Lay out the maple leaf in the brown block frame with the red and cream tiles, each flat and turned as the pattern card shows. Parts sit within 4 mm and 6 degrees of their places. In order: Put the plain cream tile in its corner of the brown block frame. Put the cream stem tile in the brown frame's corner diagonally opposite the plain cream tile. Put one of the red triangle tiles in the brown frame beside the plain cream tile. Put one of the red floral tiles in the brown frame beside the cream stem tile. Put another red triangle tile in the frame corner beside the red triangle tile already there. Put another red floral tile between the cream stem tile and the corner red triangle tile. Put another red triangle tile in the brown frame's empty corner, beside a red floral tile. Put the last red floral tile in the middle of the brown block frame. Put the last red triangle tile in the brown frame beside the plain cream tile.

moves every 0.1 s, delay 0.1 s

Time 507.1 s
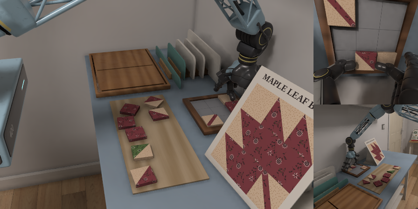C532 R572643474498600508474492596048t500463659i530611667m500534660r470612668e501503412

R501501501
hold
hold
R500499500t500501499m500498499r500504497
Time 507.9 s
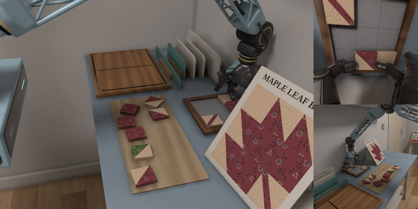C532 R572643474498600508474492596048t500463659i530611667m500534660r470611668e501503412

R498486499t500499502i500506496m500503504r500507495
R492487498500496500500t500498502i500509493r500509493
R482489497499491500500i500510492m500501502r500509492e491483499
R466492493499483500500i500507494r500506495
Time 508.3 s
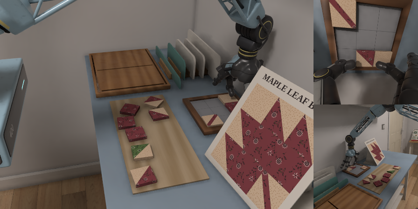C532 R569638473498600508469492595053t500461661i530619661m500537664r470618663e499498411

R451493490499477500500i500505496r500505496
R441495485499474500500r500505496
R437496484498473500500r500503497
R435499483498473500500r500502498
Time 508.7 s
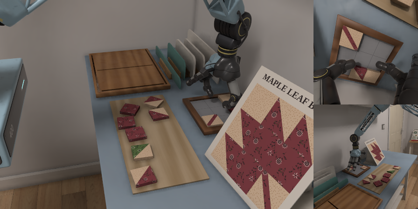C532 R547636468497600505438494578053t500461662i530624657m500537664r470622659e492484406

R435499483499473500500r500503497
R437500484499473500500
R437501487499473500500
R436502487499473500500r500504496
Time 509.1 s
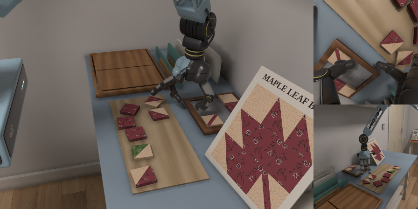C532 R521636461497600503413496549053t500461662i530624657m500537664r470622660e484473403

R435503486499473500500
R435502485499473500500
R435502486499473500500r500504496
R437503486499473500500
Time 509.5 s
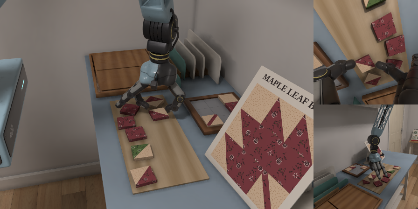C532 R494637456498600501401498511053t500461662i530624657m500537664r470622660e475465404

R442505486500474499500
R457506490500480500500
R472506495500487501500
R488506498499494501500
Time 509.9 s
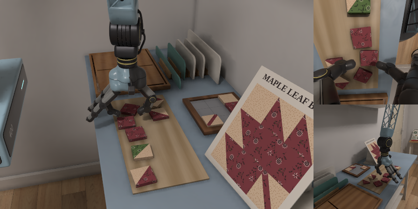C532 R475639451499600500402499482053t500461661i530624657m500537664r470622660e468462410

R496506499
R499505501
R500504501
hold
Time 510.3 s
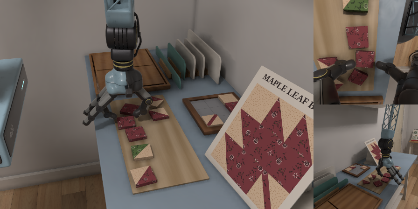C532 R474641451498600499402498480053t500461661i530624657m500537664r470622660e469463412

hold
hold
R501503500
R501506500
R500509500
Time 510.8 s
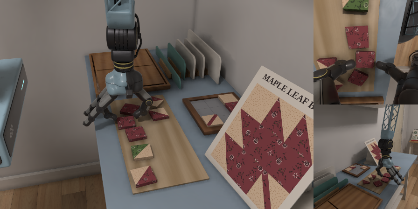C532 R474642451498600499402498480053t500461661i530624657m500537664r470622660e469464413

R499510500
R499508501
R500504501
R500501500
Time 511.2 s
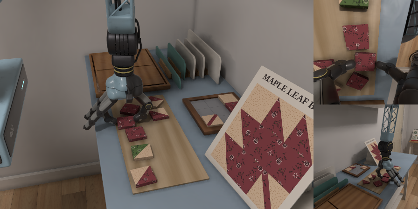C532 R474646452498600499402498480053t500461661i530624657m500537664r470622660e470466417

hold
Rt500503496m500496496r500503497
Rt500505496m500495496
Rm500495497
